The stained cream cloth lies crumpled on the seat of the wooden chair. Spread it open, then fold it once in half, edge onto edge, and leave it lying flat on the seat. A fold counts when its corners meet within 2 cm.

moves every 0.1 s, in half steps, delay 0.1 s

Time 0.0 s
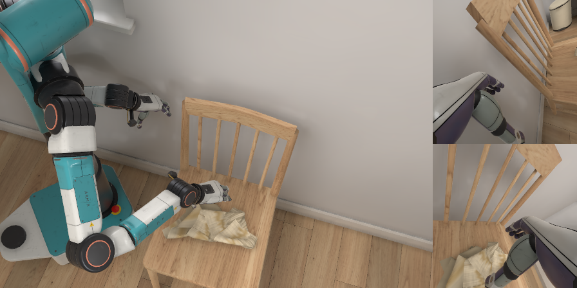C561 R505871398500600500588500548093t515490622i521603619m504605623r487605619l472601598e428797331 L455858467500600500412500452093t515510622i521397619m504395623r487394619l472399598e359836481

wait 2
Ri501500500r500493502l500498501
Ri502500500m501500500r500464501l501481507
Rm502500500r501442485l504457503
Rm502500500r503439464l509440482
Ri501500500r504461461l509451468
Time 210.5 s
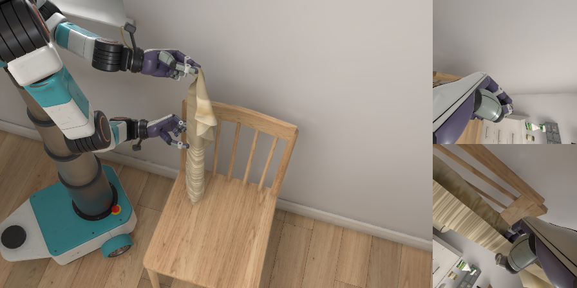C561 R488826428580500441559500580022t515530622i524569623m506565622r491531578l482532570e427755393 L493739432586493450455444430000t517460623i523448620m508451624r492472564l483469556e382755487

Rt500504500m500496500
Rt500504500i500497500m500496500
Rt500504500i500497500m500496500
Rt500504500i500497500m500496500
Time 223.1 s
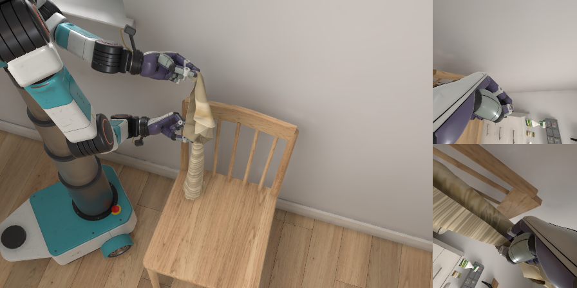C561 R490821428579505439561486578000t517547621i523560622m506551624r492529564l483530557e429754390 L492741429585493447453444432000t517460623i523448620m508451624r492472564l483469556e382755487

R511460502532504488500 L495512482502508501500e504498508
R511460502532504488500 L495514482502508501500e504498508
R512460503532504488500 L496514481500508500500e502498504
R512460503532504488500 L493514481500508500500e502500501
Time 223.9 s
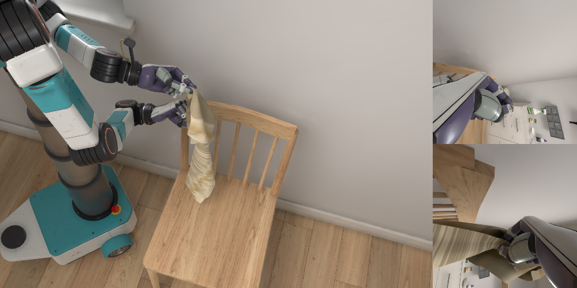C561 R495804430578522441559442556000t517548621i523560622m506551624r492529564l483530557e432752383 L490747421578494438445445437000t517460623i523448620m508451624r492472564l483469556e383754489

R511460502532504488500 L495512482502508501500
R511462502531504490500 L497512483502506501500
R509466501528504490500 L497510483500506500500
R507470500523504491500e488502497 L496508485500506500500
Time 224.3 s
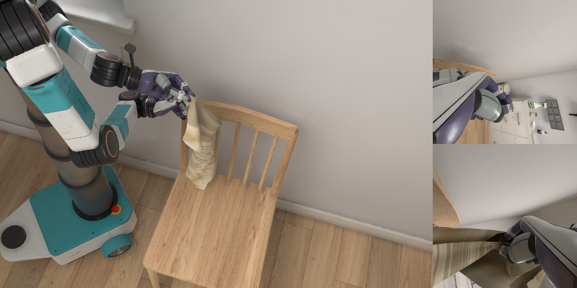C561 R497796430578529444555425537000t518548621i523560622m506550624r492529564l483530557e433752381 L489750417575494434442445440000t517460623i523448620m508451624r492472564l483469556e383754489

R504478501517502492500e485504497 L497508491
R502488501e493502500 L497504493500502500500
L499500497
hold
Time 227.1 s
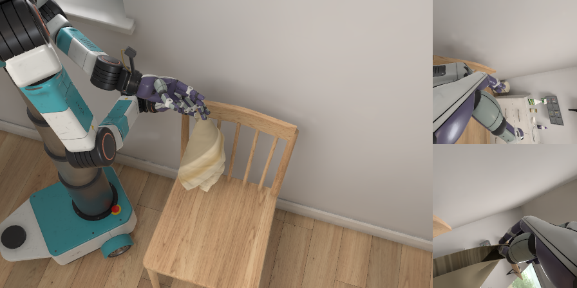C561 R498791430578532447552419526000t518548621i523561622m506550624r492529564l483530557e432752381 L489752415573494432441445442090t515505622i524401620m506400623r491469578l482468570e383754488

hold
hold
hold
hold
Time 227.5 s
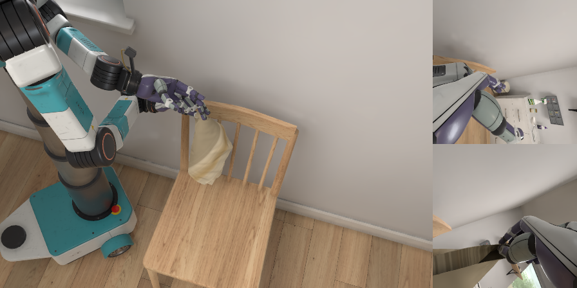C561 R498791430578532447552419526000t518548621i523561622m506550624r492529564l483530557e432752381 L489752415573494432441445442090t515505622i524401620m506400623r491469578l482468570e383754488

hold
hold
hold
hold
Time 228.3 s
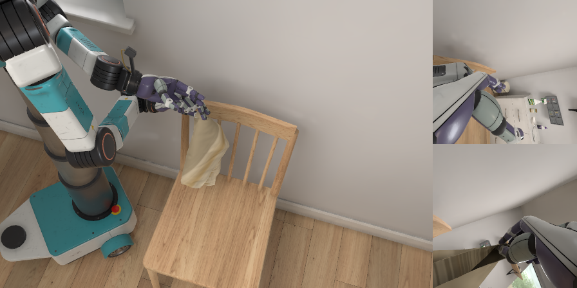C561 R498791430578532447552419526000t518548621i523561622m506550624r492529564l483530557e432752381 L489752415573494432441445442090t515505622i524401620m506400623r491469578l482468570e383754488

hold
hold
hold
hold
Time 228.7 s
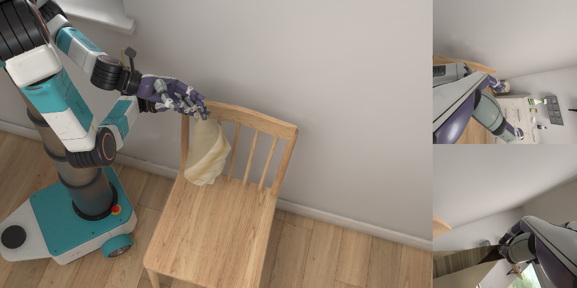C561 R498791430578532447552419526000t518548621i523561622m506550624r492529564l483530557e432752381 L489752415573494432441445442090t515505622i524401620m506400623r491469578l482468570e383754488

hold
hold
hold
hold
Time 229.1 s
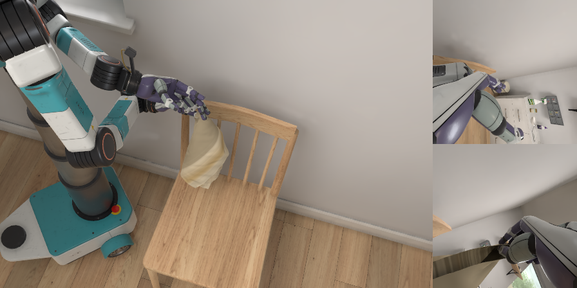C561 R498791430578532447552419526000t518548621i523561622m506550624r492529564l483530557e432752381 L489752415573494432441445442090t515505622i524401620m506400623r491469578l482468570e383754488

hold
hold
hold
hold
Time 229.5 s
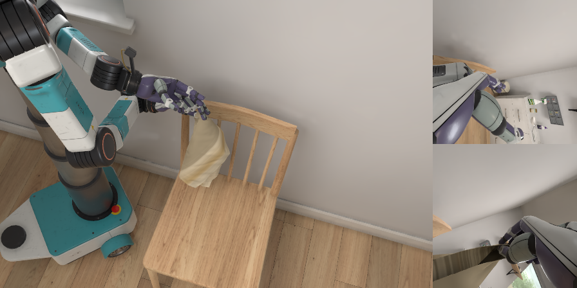C561 R498791430578532447552419526000t518548621i523561622m506550624r492529564l483530557e432752381 L489752415573494432441445442090t515505622i524401620m506400623r491469578l482468570e383754488

hold
hold
hold
hold
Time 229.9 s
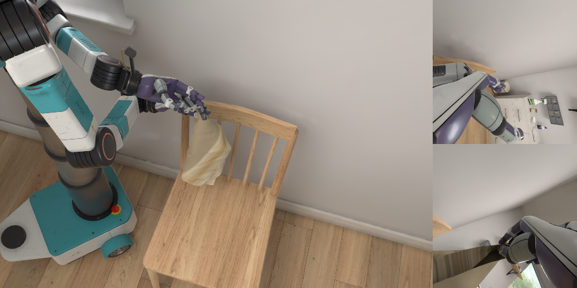C561 R498791430578532447552419526000t518548621i523561622m506550624r492529564l483530557e432752381 L489752415573494432441445442090t515505622i524401620m506400623r491469578l482468570e383754488

hold
hold
hold
hold
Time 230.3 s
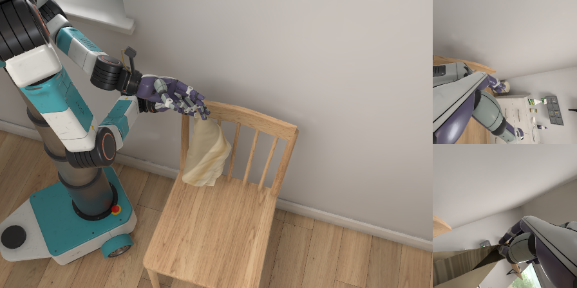C561 R498791430578532447552419526000t518548621i523561622m506550624r492529564l483530557e432752381 L489752415573494432441445442090t515505622i524401620m506400623r491469578l482468570e383754488

hold
hold
hold
hold
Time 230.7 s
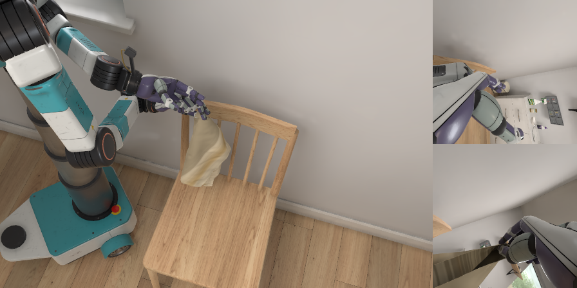C561 R498791430578532447552419526000t518548621i523561622m506550624r492529564l483530557e432752381 L489752415573494432441445442090t515505622i524401620m506400623r491469578l482468570e383754488

hold
hold
hold
hold
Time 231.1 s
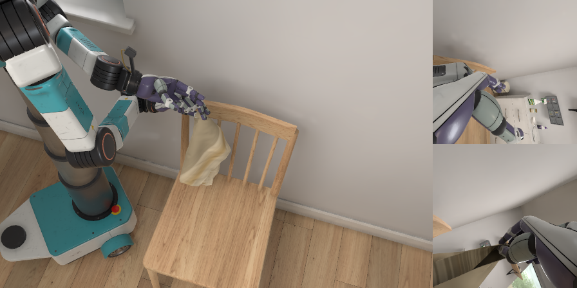C561 R498791430578532447552419526000t518548621i523561622m506550624r492529564l483530557e432752381 L489752415573494432441445442090t515505622i524401620m506400623r491469578l482468570e383754488

hold
hold
hold
hold
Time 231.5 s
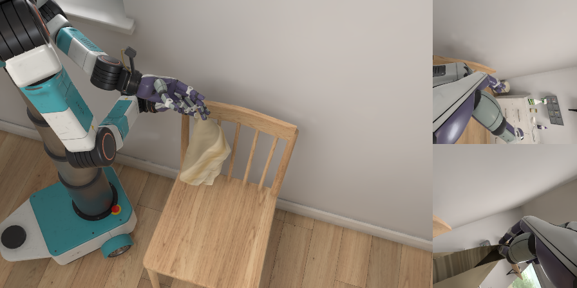C561 R498791430578532447552419526000t518548621i523561622m506550624r492529564l483530557e432752381 L489752415573494432441445442090t515505622i524401620m506400623r491469578l482468570e383754488

hold
hold
hold
hold
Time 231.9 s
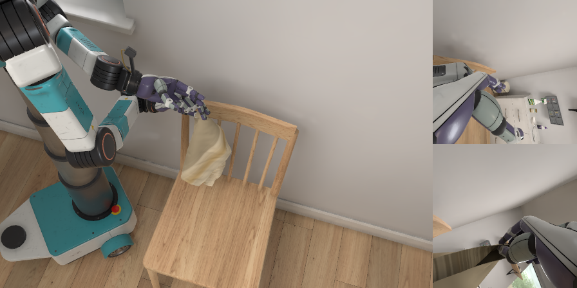C561 R498791430578532447552419526000t518548621i523561622m506550624r492529564l483530557e432752381 L489752415573494432441445442090t515505622i524401620m506400623r491469578l482468570e383754488

hold
hold
hold
hold
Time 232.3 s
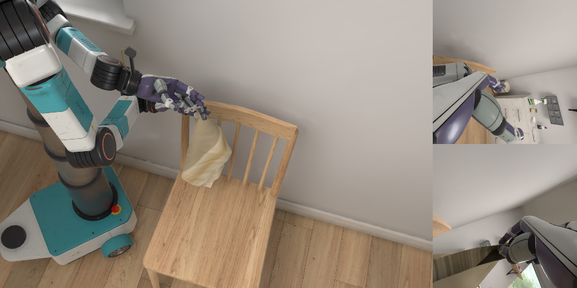C561 R498791430578532447552419526000t518548621i523561622m506550624r492529564l483530557e432752381 L489752415573494432441445442090t515505622i524401620m506400623r491469578l482468570e383754488

hold
hold
hold
hold
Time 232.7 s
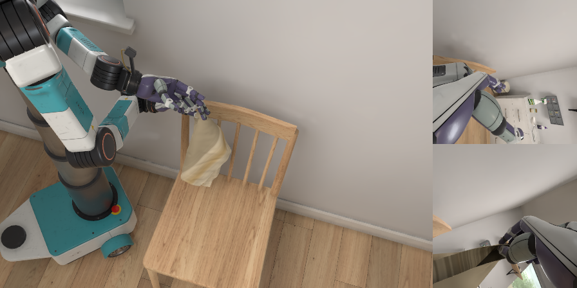C561 R498791430578532447552419526000t518548621i523561622m506550624r492529564l483530557e432752381 L489752415573494432441445442090t515505622i524401620m506400623r491469578l482468570e383754488

R515494481508498498500 L502494511499496497500
R529492464518496498500 L506490523499492494500
R537490452521494497500 L507488529500488493500
R538490451521492497500 L507486529498488492500
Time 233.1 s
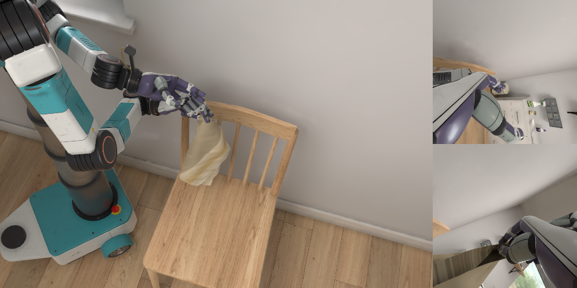C561 R502791427579535450551416521000t518548621i523561622m506550624r492529564l483530557e433751377 L489750417575493434441446440090t515505622i524401620m506400623r491469578l482468570e383754489

R541488450521492497500 L508486532497486493500
R542488448521492497500 L509486533497486493500
R541484450521490497500 L509486530498488492500
R538478451520488499500 L507488529500488493500
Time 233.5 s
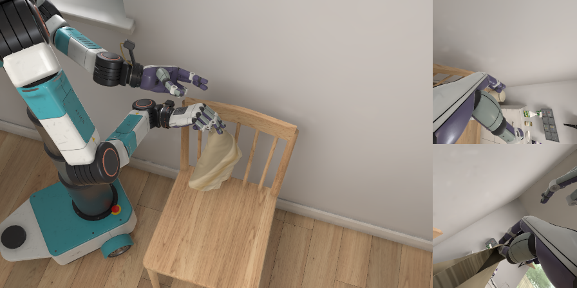C561 R511788416583541461548413511000t518548621i523561622m506550624r492529564l483530557e436746366 L492747424580488442445448435090t515505622i524401620m506400623r491469578l482468570e381755488

R533468457519488501500 L504492522499490494500
R532458463515486503500e524452439 L503494517498492496500
R529450467509484504500e528444437 L503496514498494496500
R528446468508484506500 L502498511499496497500
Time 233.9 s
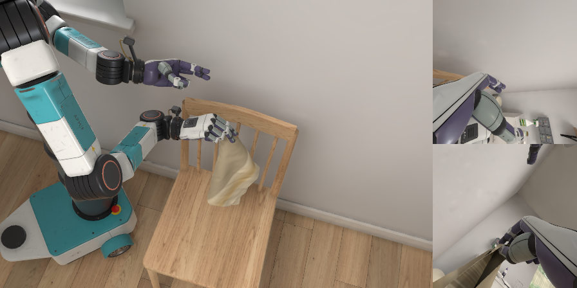C561 R519782407585546476548412503000t518548621i523561622m506550624r492529564l483530557e440738353 L493745430584484448447450431090t515505622i524401620m506400623r491469578l482468570e379755487

R524444471508482506500 L501500510499496497500
R523442472507482504500 L501498510498496499500
R523446472507484504500 L500498507498496499500
R521450476507484504500 L500498507498496499500
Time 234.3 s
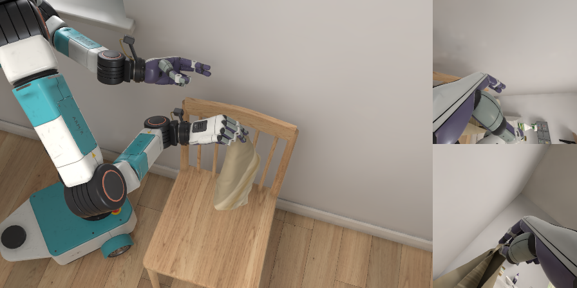C561 R525770401586551490551414505000t518548621i523561622m506550624r492529564l483530557e445723340 L493745432585482450449450430090t515505622i524401620m506400623r491469578l482468570e379755487

R518458481507486504500 L500500507
R514466486505490503500 L501500506501498498500
R506482492
R502494497
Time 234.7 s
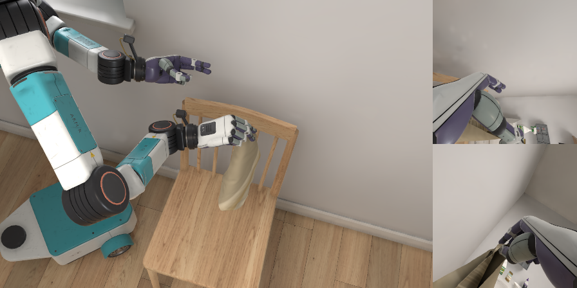C561 R529761397584554501554416506000t518548621i523561622m506550624r492529564l483530557e449710333 L494745434586481452450450429090t515505622i524401620m506400623r491469578l482468570e378755486

hold
hold
hold
hold
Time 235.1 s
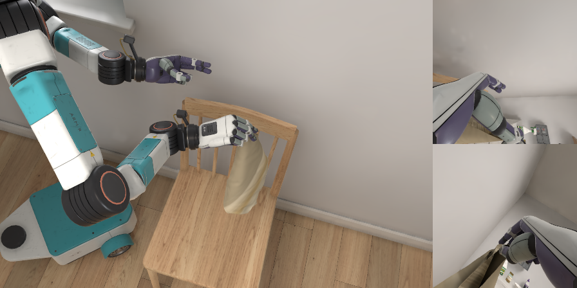C561 R529760397584554501554416506000t518548621i523561622m506550624r492529564l483530557e449709332 L494745434586481452450451429090t515505622i524401620m506400623r491469578l482468570e378755486

hold
Re478516497
Re459530497
Re453534498 L497498501
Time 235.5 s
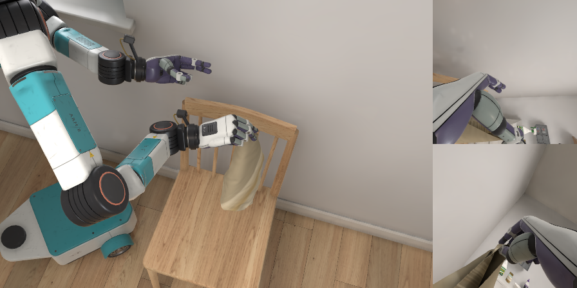C561 R530760397584554501554416506000t518548621i523561622m506550624r492529564l483530557e447711332 L494745434586481452450451429090t515505622i524401620m506400623r491469578l482468570e378755486

Re451536501
Re446540505
Re443544510
Re441546516
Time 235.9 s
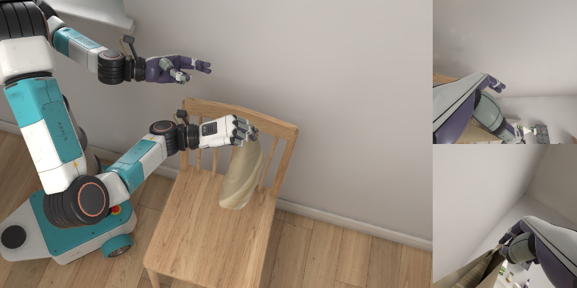C561 R529760397584554501554416506000t518548621i523561622m506550624r492529564l483530557e436719332 L494745434586481452450451429090t515505622i524401620m506400623r491469578l482468570e378755486

Re440548522
Re439548527
Re439548534
Re457536529
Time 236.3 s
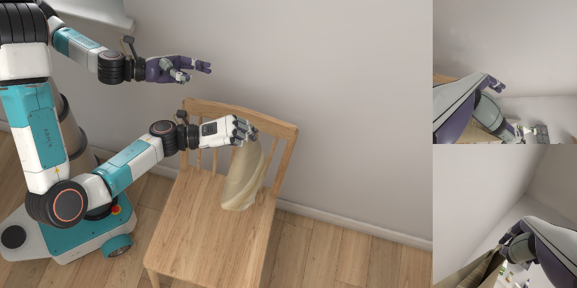C561 R529761397584554501554416506000t518548621i523561622m506550624r492529564l483530557e423729337 L494745434586481452450451429090t515505622i524401620m506400623r491469578l482468570e378756486

hold
hold
hold
hold
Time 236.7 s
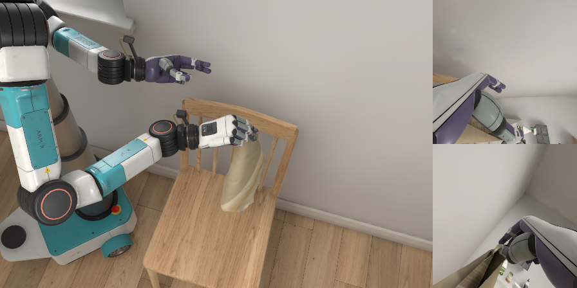C561 R529761397584554501554416506000t518548621i523561622m506550624r492529564l483530557e418734340 L494745434586481452450451429090t515505622i524401620m506400623r491469578l482468570e378756486

hold
hold
hold
hold
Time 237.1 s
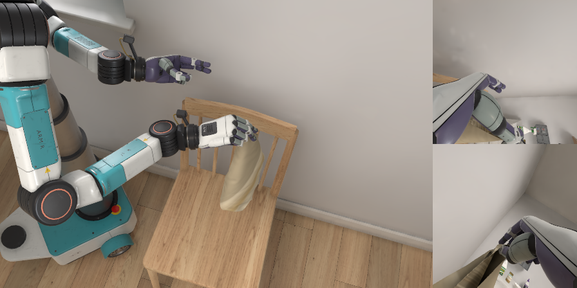C561 R529761397584554501554416506000t518548621i523561622m506550624r492529564l483530557e418734340 L494745434586481452450451429090t515505622i524401620m506400623r491469578l482468570e378756486

hold
hold
hold
hold
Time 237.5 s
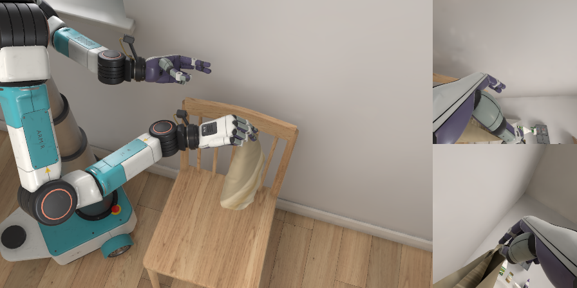C561 R529760397584554501554416506000t518548621i523561622m506550624r492529564l483530557e418734340 L494745434586481453450451429090t515505622i524401620m506400623r491469578l482468570e378756486

hold
hold
hold
hold
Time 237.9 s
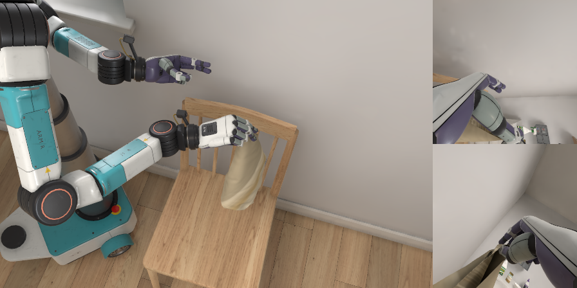C561 R529760397584554501554416506000t518548621i523561622m506550624r492529564l483530557e418734340 L494745434586481452450451429090t515505622i524401620m506400623r491469578l482468570e378756486

hold
hold
hold
hold
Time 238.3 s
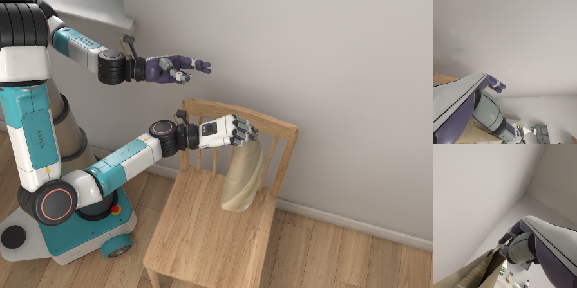C561 R529760397584554501554416506000t518548621i523561622m506550624r492529564l483530557e418734340 L494745434586481452450451429090t515505622i524401620m506400623r491469578l482468570e378756486

hold
hold
hold
hold
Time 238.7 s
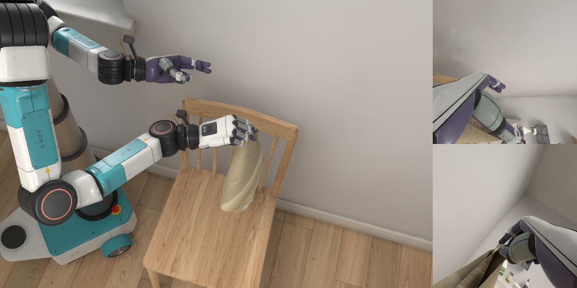C561 R529761397584554501554416506000t518548621i523561622m506550624r492529564l483530557e418734340 L494745434586481452450451429090t515505622i524401620m506400623r491469578l482468570e378756486

hold
hold
hold
hold
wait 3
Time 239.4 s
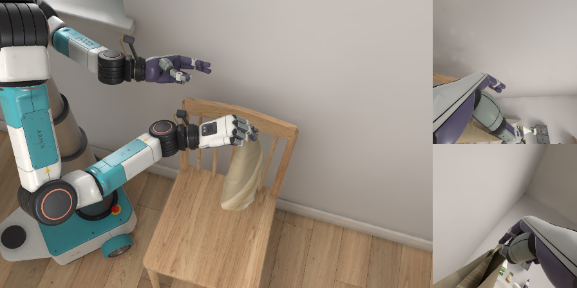C561 R529761397584554501554416506000t518548621i523561622m506550624r492529564l483530557e418734340 L494745434586481452450451429090t515505622i524401620m506400623r491469578l482468570e378756486

hold
hold
hold
R500496500500498500500
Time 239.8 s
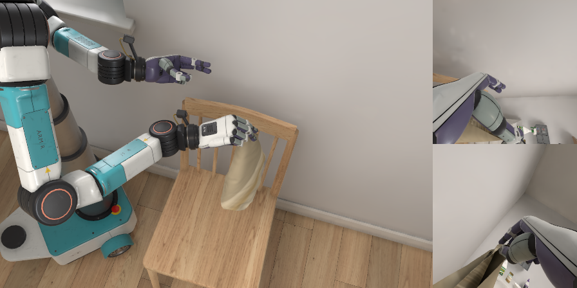C561 R529761397584554501554416506000t518548621i523561622m506550624r492529564l483530557e418734340 L494745434586481453450451429090t515505622i524401620m506400623r491469578l482468570e378756486

R504478505501494503500
R508458510500490507500
R510446514502488508500
R511442517502486508500
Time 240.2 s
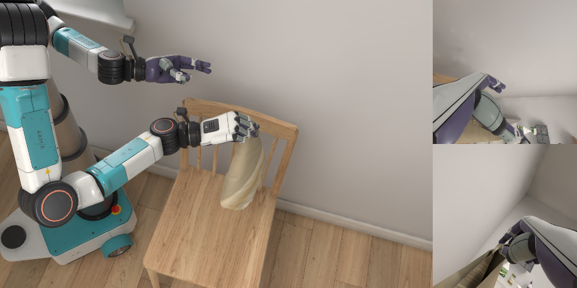C561 R530756398583556505556417508000t518548621i523561622m506550624r492529564l483530557e419731338 L494745434586481452450451429090t515505622i524401620m506400623r491469578l482468570e378756486

R512440518499486509500
R513438516499486509500e547436462
R513436516501484510500e552428462
R513438516501484510500e548426467
